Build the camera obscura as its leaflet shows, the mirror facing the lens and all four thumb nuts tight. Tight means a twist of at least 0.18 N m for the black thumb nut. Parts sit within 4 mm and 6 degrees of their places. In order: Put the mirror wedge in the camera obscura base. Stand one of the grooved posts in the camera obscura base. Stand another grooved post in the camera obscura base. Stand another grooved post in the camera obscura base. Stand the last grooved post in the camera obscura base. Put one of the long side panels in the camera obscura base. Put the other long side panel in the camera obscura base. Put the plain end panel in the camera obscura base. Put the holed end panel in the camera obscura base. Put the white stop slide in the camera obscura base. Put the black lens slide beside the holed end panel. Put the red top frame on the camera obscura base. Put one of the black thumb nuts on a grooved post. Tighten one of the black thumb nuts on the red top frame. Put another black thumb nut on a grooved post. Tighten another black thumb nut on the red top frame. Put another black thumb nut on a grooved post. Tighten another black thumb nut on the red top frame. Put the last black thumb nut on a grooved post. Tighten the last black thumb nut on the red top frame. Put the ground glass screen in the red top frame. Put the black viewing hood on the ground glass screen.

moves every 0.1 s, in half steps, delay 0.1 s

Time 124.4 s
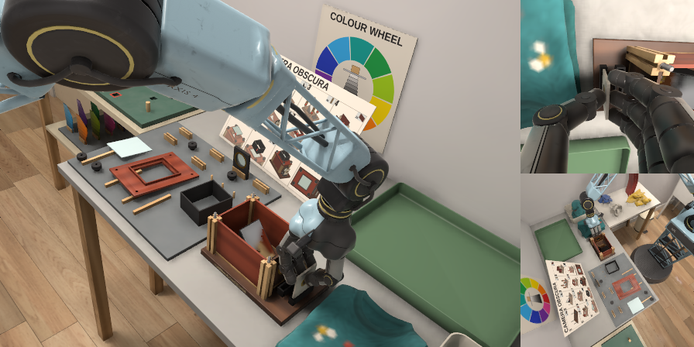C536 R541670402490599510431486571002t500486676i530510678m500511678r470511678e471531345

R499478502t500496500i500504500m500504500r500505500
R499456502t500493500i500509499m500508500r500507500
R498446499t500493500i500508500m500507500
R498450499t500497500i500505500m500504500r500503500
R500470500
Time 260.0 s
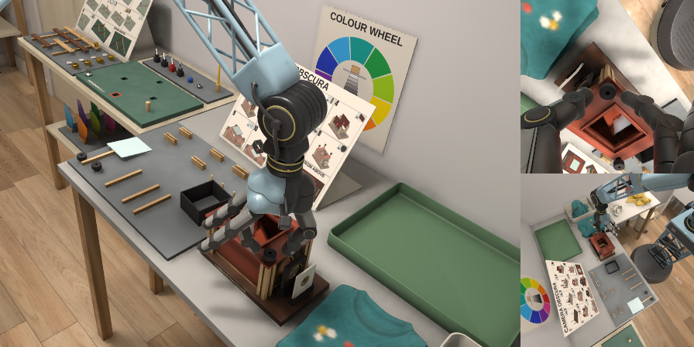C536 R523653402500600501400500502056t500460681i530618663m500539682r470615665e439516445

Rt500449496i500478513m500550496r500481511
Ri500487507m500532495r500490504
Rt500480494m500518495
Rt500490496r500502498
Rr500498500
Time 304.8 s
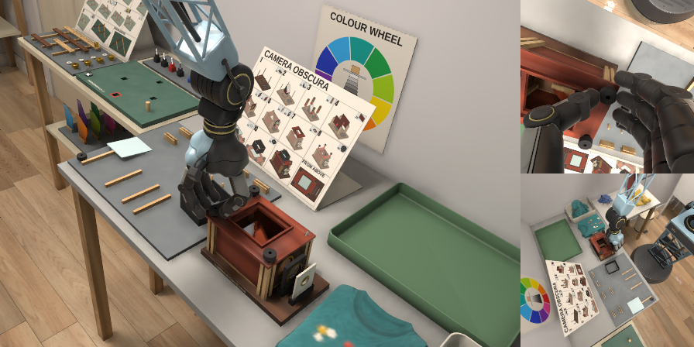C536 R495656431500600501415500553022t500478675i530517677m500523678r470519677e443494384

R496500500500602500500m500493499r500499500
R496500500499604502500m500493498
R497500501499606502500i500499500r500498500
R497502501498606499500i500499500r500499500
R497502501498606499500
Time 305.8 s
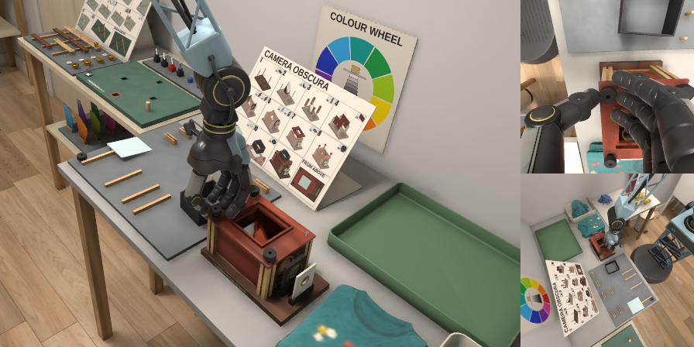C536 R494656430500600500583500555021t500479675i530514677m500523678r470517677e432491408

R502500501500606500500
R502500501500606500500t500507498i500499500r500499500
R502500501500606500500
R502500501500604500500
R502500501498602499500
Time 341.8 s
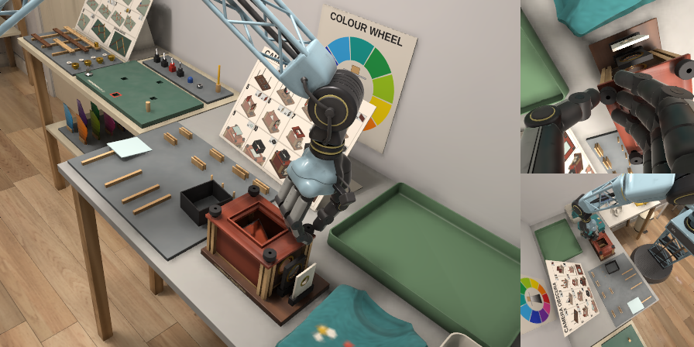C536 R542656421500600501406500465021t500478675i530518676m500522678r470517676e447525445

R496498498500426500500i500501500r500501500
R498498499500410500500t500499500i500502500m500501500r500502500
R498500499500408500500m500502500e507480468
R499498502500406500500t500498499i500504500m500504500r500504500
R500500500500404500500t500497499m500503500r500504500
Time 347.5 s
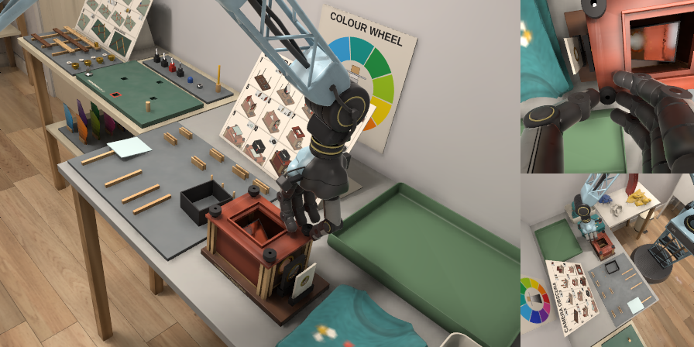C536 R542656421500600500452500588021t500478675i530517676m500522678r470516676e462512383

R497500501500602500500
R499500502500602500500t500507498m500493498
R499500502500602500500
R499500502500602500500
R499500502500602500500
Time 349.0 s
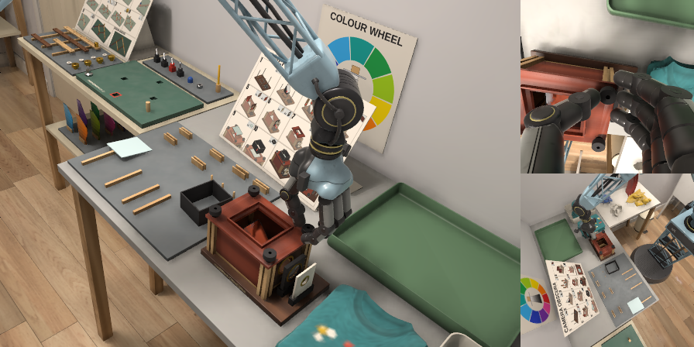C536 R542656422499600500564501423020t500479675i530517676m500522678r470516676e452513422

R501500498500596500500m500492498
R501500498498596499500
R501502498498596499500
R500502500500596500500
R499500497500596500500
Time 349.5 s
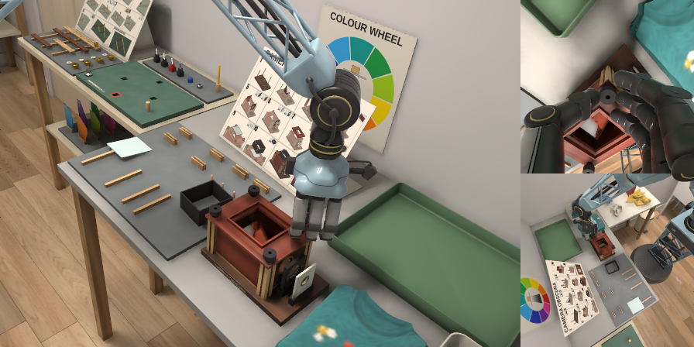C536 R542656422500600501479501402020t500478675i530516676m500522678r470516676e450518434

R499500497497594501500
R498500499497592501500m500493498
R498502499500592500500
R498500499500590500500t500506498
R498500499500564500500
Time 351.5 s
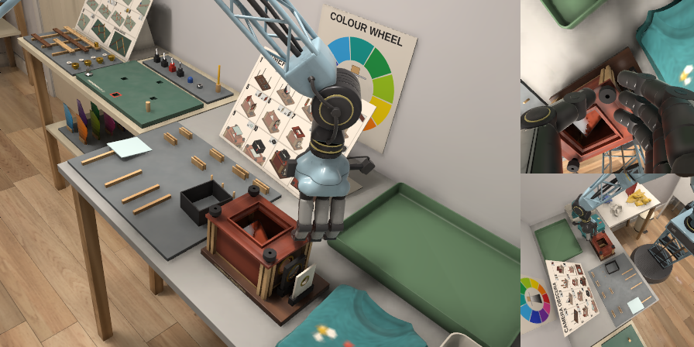C536 R542655421499600500532500405032t500472676i530522676m500527678r470522676e451514426

R500500500501404498500
R500500500500404500500i500503501r500503501
R501498498500404500500
R500498500502404501500
R498500499502404501500
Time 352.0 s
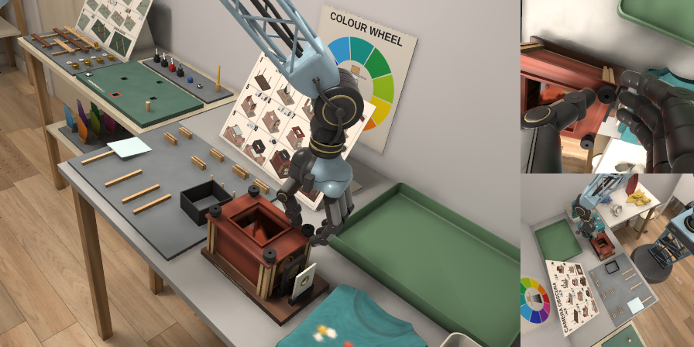C536 R542655421500600500591500459032t500472676i530526678m500527678r470526678e453511417

R501500498500404500500
R500500500500402500500
R500498500500400500500
R499500497500400500500
R500500500500400500500
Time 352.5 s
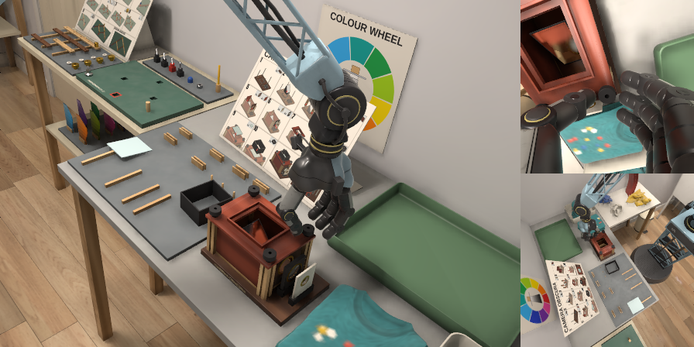C536 R542655421500600500587500549032t500472676i530526678m500527678r470526678e456510405

R500500500500400500500
R500500500500400500500
R500500500500400500500
R500500500502400501500
R500500500502402501500
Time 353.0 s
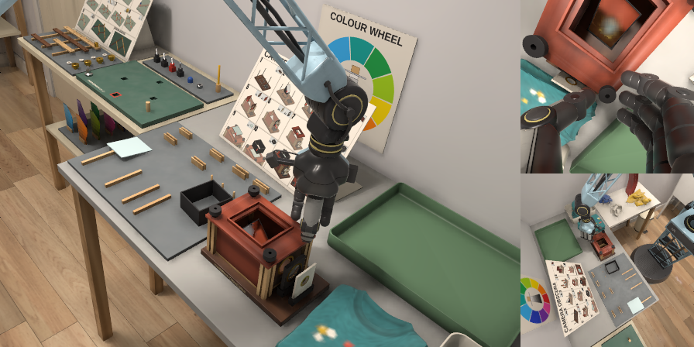C536 R542655421500600500501500600032t500472676i530526678m500527678r470526678e460510390

R500500500500404500500
R499498502500404500500
R499500502500404500500
R501500498500404500500
R500500500500404500500
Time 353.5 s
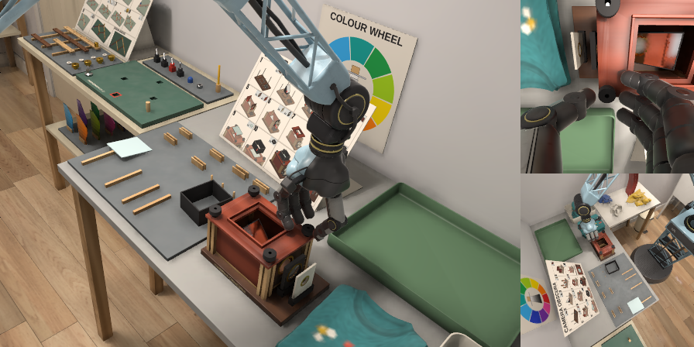C536 R542655421500600500421500561032t500472676i530526678m500527678r470526678e463513378

R500500500500404500500
R498500499500404500500
R500500500500416500500
R500500500502454501500
R499500502502486501500
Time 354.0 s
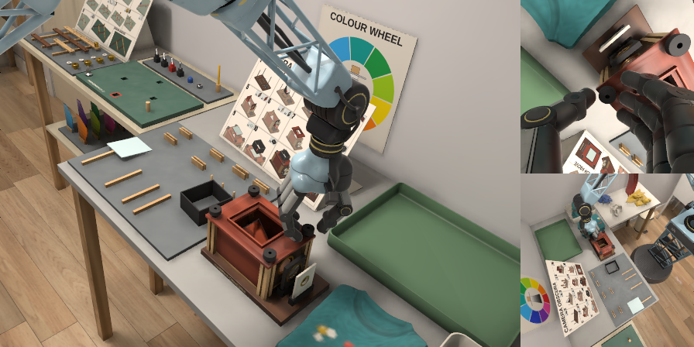C536 R542655421500600500400500491032t500472676i530526678m500527678r470526678e466517368

hold
hold
R500502500t500502500i500498500m500497500r500498500
R498504499t500505500i500495500m500494500r500495500
R498504499
R500502500500508500500t500505500i500495500m500495500r500495500
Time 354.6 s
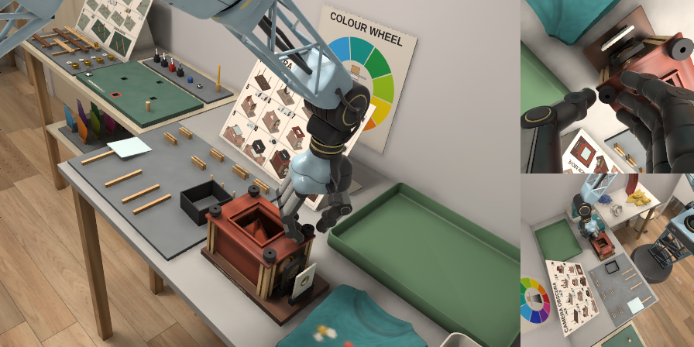C536 R542656421500600500401500490028t500473676i530525678m500524678r470524678e466517368

R500500500500542500500t500502500i500499500m500499500r500499500
R498500499500576500500t500504498i500499499m500497498r500499499
R498500499498592499500t500507497i500498499m500495498r500498499
R500500500498596499500t500508497
R500500500500598500500t500509497i500497499m500494498r500497499
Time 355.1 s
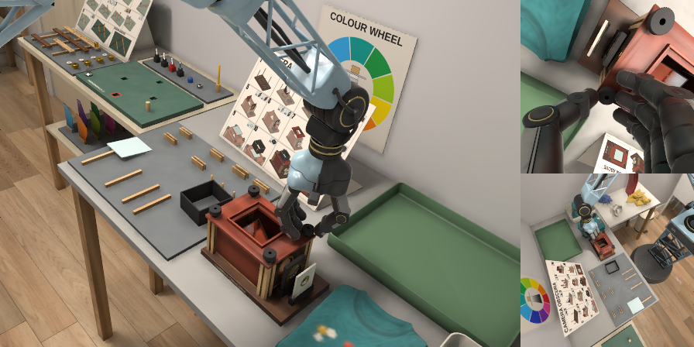C536 R542656421500600500407500537022t500477675i530520677m500521678r470520677e464514374

R499498502500598500500
R497498501500596500500
R497500501500598500500t500507498m500493498
R497500501500600500500
R499500502499600502500t500506498i500499500m500495499r500499500
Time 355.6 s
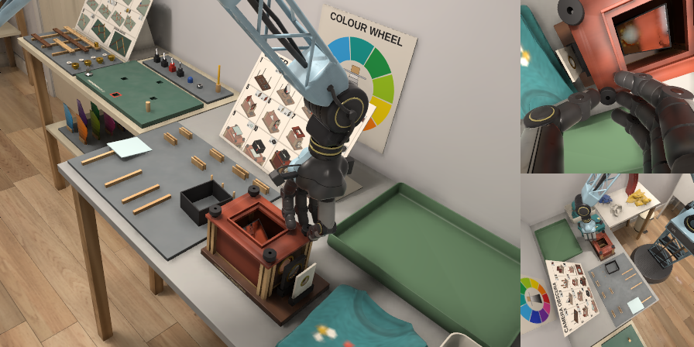C536 R542656421500600500483500599016t500481674i530517676m500520677r470517676e460511389

R501500503499600502500
R502500501500600500500
R502500501498602499500t500505499m500495499
R502500501498602499500t500504499
R502502501500600500500
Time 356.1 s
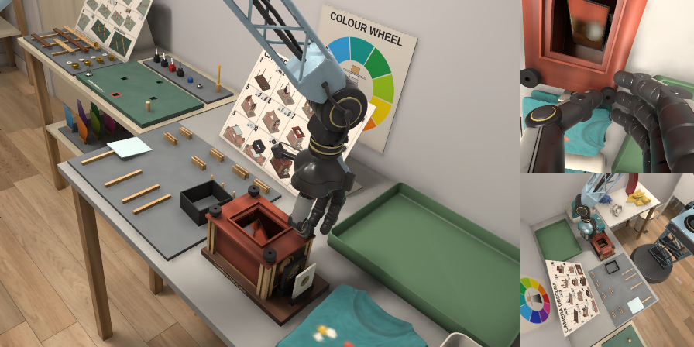C536 R541656421499600500571501570017t500481674i530517676m500521678r470517676e457510402

R501502498500600500500t500504499i500500501
R501502498500600500500i500501501m500494498
R501504498498600499500t500503499r500501501
R501504498498602499500m500494498
R501504498498600499500t500503499i500501500
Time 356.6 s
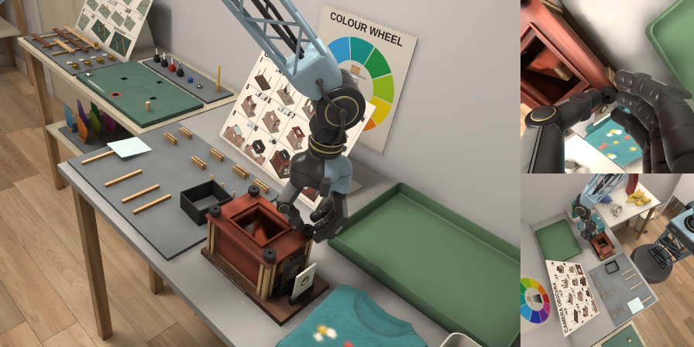C536 R541655422500600500600501493020t500480675i530517677m500522679r470517677e455511411

R501504498500598500500
R501504498500596500500
R501504498500596500500
R500504500498596499500
R500504500497596501500t500505499i500499500
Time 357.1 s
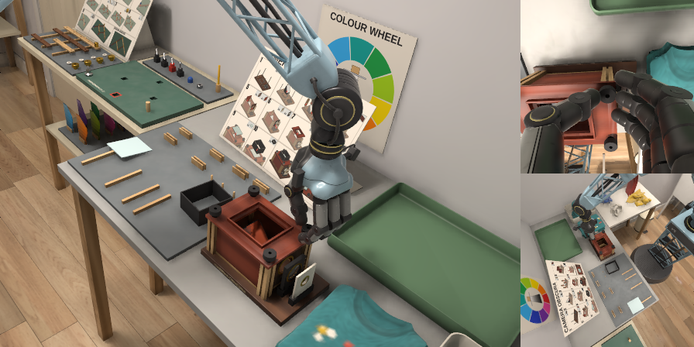C536 R542655421500600501546501411020t500479675i530518677m500522678r470518677e451514426

R500504500499596502500r500499500
R501504498500596500500m500494498
R499504497498596499500
R498506499497596501500t500503499i500501500r500501500
R499506497499594502500m500495499e492530549
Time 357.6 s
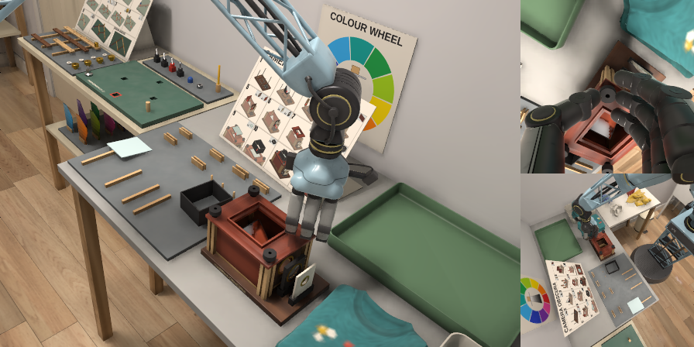C536 R542655422500600501458500409019t500479675i530517677m500522678r470517677e449519438

R502506496500592500500t500502499
R499506497498592499500
R499506497497576501500
R499506497499538502500t500503499
hold
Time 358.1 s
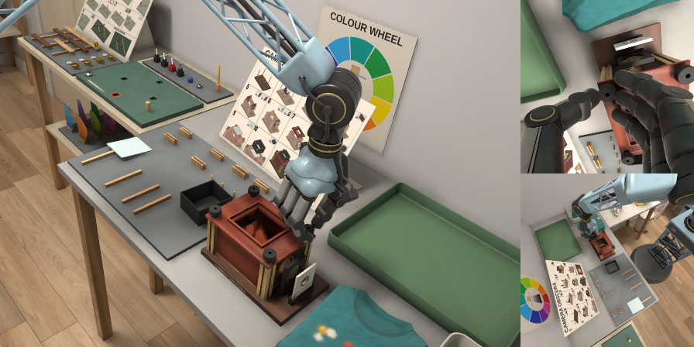C536 R542655422500600500407500464019t500479675i530518677m500521678r470518677e447525447

R500504496500500500500
hold
Rt500502500m500497499
Rt500501500m500499500
R499500497t500499500m500501500
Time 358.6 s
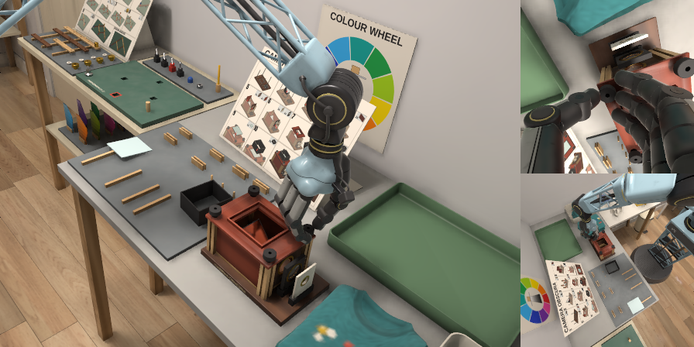C536 R542655422500600501406501465020t500478675i530518677m500521678r470518677e447525447

R499490497i500501500r500501500
R499482497t500498500i500502500m500501500r500502500
R498476499t500497500i500504500m500503500r500504500
R499480502t500494501i500507501m500505500r500507501
hold
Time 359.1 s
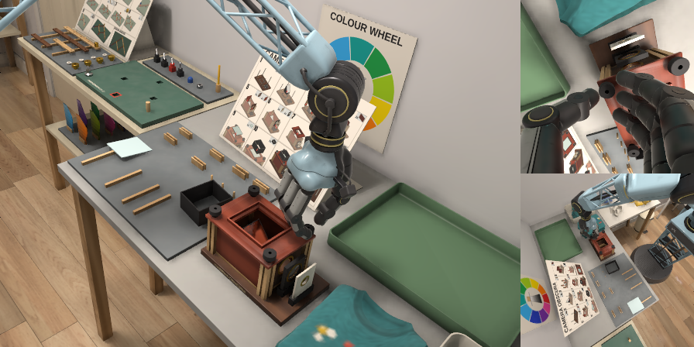C536 R542651421500600501406501465024t500476675i530521677m500524679r470521677e445523446

Rr500505501
Rt500498500i500502500
hold
Rt500497501i500505501m500502500r500505501
Rt500483505i500525505m500516504r500524505
Rt500460506i500556502m500538505r500551502
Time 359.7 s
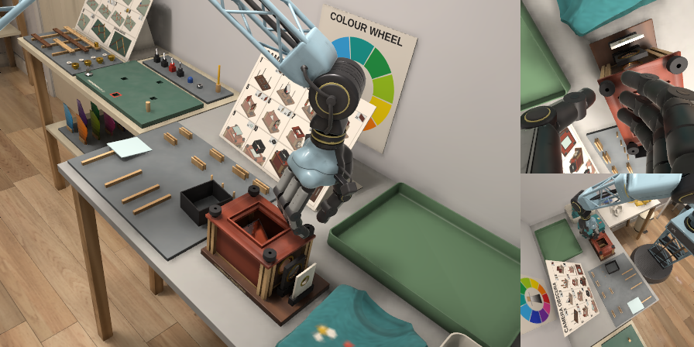C536 R542651421500600500406500465034t500471676i530528679m500528679r470529679e445523446

Rt500445501i500580486m500552501r500580486
Rt500451495i500571476m500548495r500572476
Rt500470494i500538483m500529494r500540482
Rt500484495i500516489r500516489
Rt500491497i500509492r500510493
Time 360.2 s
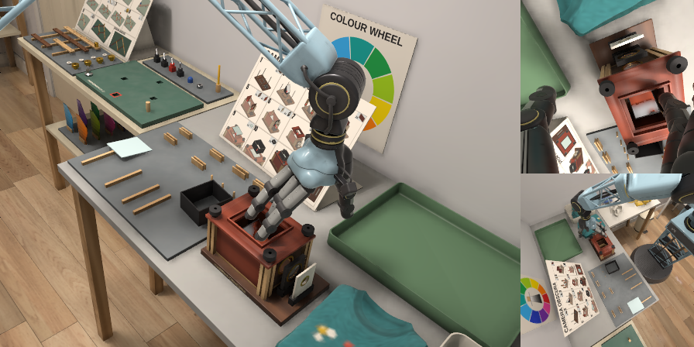C536 R542651421500600500406500465152t500412677i530617663m500589679r470616663e445523446

Rt500496498
R500500500500492500500t500501500m500498500r500506495
R500498500500476500500t500506500m500494500r500502498
R501498498500458500500t500509500i500501500m500491500
R501498498500444500500t500511499m500490499
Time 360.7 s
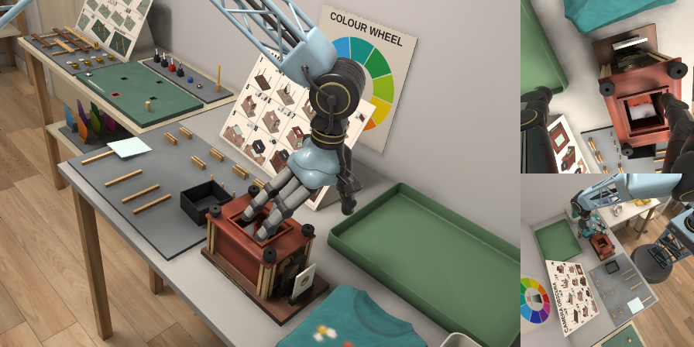C536 R542650421500600500414500449147t500414676i530625656m500583679r470624657e445521444

R501498498500436500500t500510499m500490499
R500496500500432500500t500508500m500490500
R498498499500432500500t500507500m500489500
R500498500500434500500t500506500m500489500
R500498500500434500500t500507500m500489500
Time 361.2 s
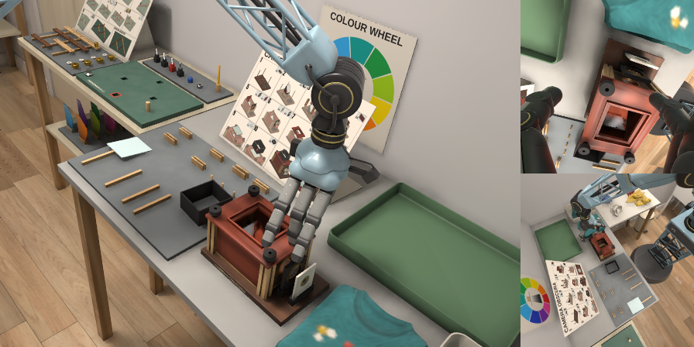C536 R542650421500600500455500411120t500425676i530625657m500569678r470624657e447517438

R497500501500432500500t500507500m500489500
R498500499500432500500t500508500m500489500
R501500498500434500500t500508500m500488500
R501500498500434500500t500509500m500488500
R500500500500434500500t500509500m500488500
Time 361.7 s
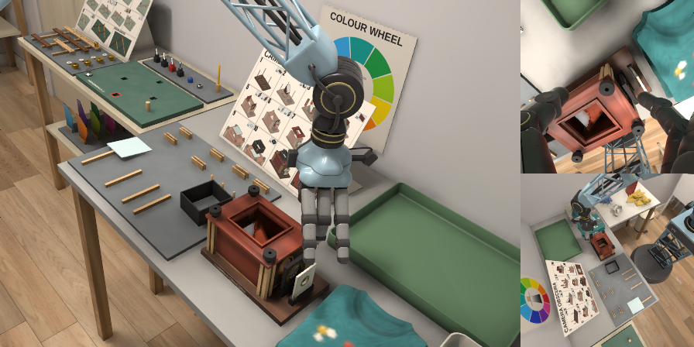C536 R542650421500600499518500402094t500435676i530625657m500552678r470624657e448513429

R498500499500432500500t500509500m500488500
R498500499500432500500t500509500m500488500
R500500500502434501500t500509500m500488500
R500500500502434501500t500509500m500488500
R500502500500434500500t500510500m500495500
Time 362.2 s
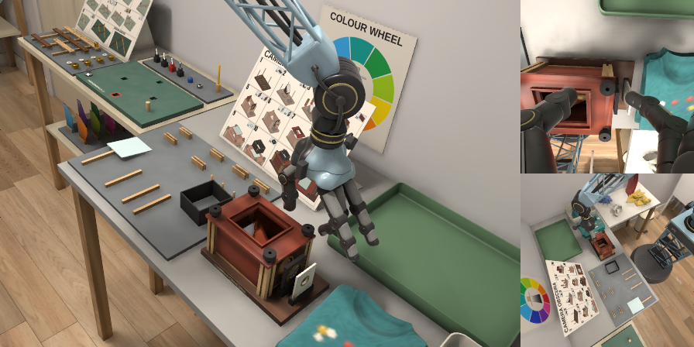C536 R542650421500600500578500437061t500448676i530625657m500532678r470624657e451510419

R500502500500434500500t500511500m500495500
R500502500500432500500t500512500m500497500
R501500498500432500500t500512499m500497500
R500500500500434500500t500512499
R499500502500434500500t500503499m500496499
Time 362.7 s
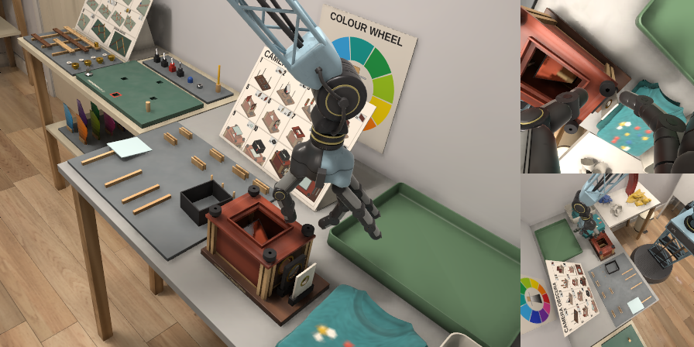C536 R542651421500600499600500491041t500463676i530625657m500527678r470624657e452508413

R500500500500432500500t500510498i500497502m500483495r500496504
R500500500502432501500t500502500i500500499m500501500r500501500
R498500499502434501500t500504500i500501499m500504501
R499502497500434500500t500502501r500501499
R501502498500432500500r500501499
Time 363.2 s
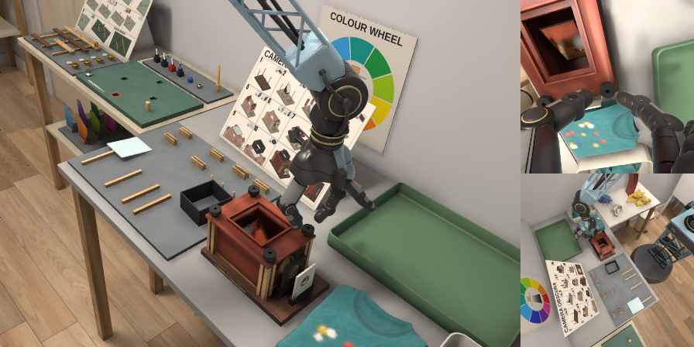C536 R541651421500600500582500558032t500470675i530625656m500525678r470624658e455507403

R500500500500432500500
R500500500500434500500
R500500500500434500500
R501502498500434500500
R501502498500432500500
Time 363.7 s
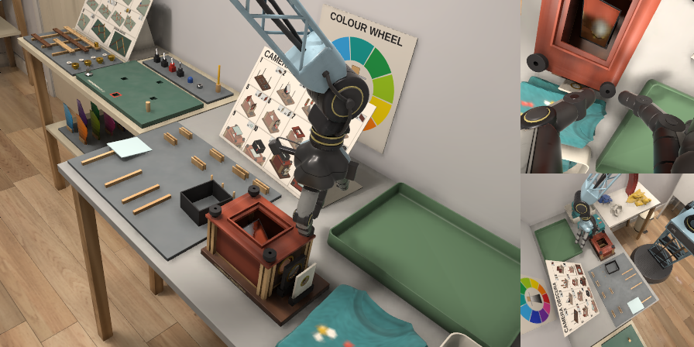C536 R542651421500600500530500595031t500471676i530625657m500526678r470623658e457508394

R500500500500434500500
R500500500500436500500
R500502500500442500500
R500502500500452500500
R500502500500466500500
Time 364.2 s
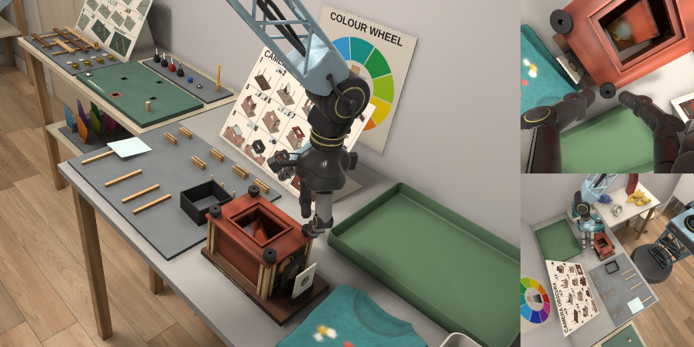C536 R542652421501600500474500597031t500471676i530625657m500526678r470623658e459509387

hold
hold
R500500500500500500500
hold
hold
R497510501
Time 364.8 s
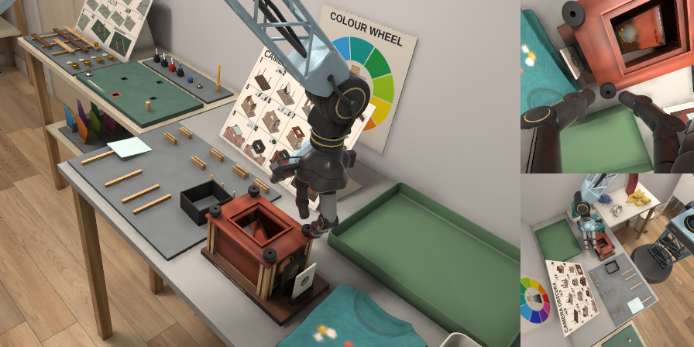C536 R542652421501600500467500594031t500471676i530625657m500526678r470623658e459509386

R497522501
R499526502499500502500
R501522503
R502512501
R500504500
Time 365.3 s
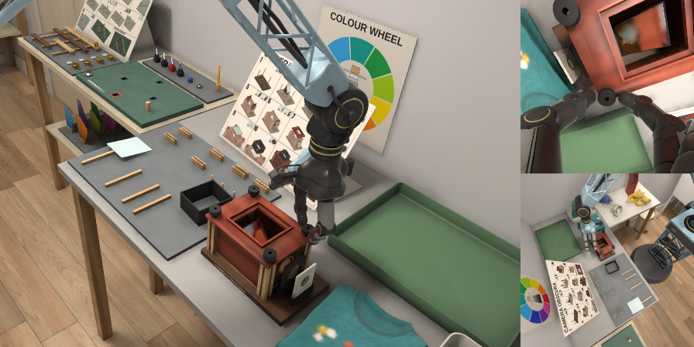C536 R542657421500600499467500594031t500471676i530625657m500526678r470623658e462512387

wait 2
Rt500503500m500497500
Rt500505500m500496500
Rt500505500
Rt500505500m500496500
Rt500501500m500496500
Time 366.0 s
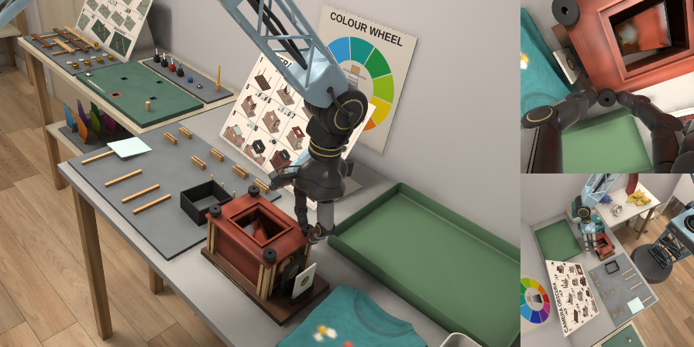C536 R542657421500600499467500594024t500476676i530625657m500522678r470623658e462512387

Rm500499500
Rt500511496i500497503m500485494r500499500
Rt500522491i500493506m500470486r500496503
Rt500530486i500493506m500459477r500493506
Rt500528487i500492506m500460479r500493505
Rt500528487i500492506m500460478r500495504
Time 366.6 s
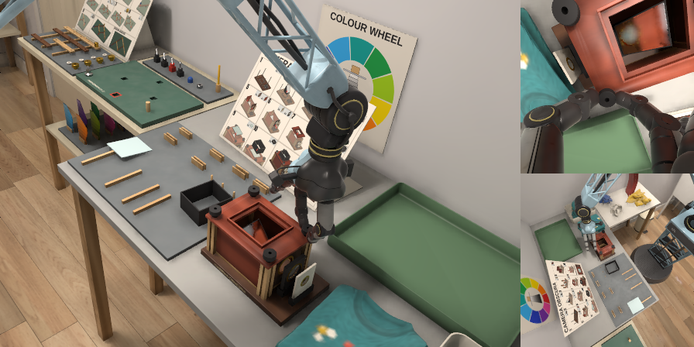C536 R542657421500600499467500594019t500478675i530619662m500520677r470616665e462512387

Ri500492506r500495503
Ri500492505r500494504
R499496502i500492505
Ri500492505r500494504
Ri500492505
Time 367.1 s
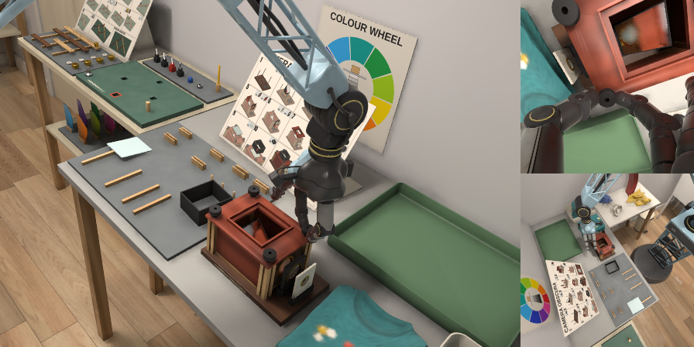C536 R542657421500600500467500594018t500478675i530607670m500519677r470607671e462512387

hold
hold
R500496500500514500500r500500499
R500496500500528500500
R500496500500532500500r500499500
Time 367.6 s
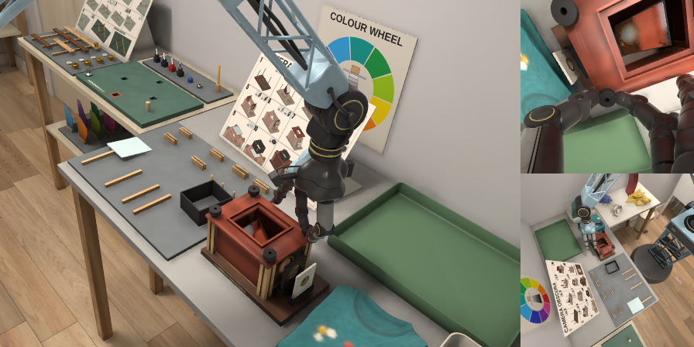C536 R542657421500600500471500596018t500478675i530600675m500519677r470603673e462512388

R498496499500532500500r500495502
R498496499500532500500
R498498499500534500500r500494503
R497498501500534500500
R499496502498532499500
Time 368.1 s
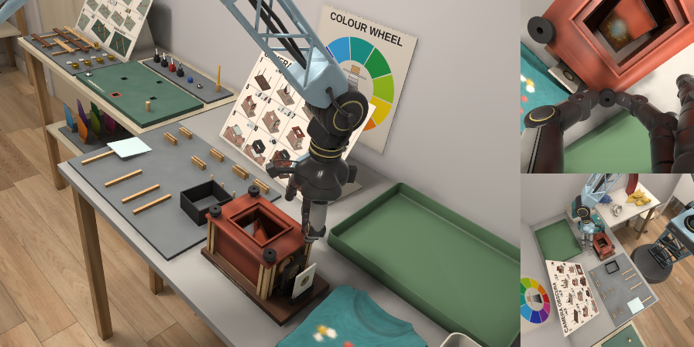C536 R542657421499600500504500600018t500478675i530600675m500520677r470597675e461511392

R499498502498524499500
R499498502500516500500
R500496500500512500500
R500498500500512500500
R500498500500512500500
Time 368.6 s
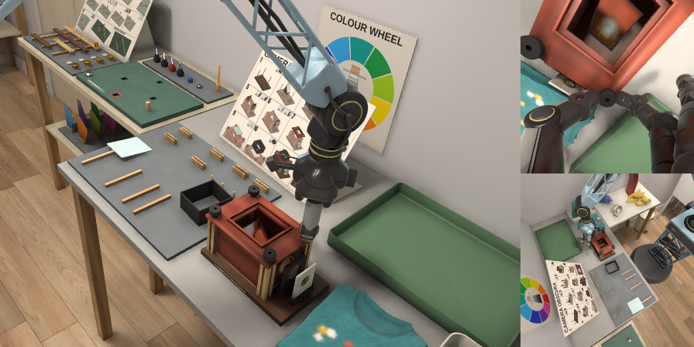C536 R542657421500600500521500598018t500478675i530600675m500519677r470596676e460511394

R500496500500512500500
R500500500500500500500
hold
hold
hold
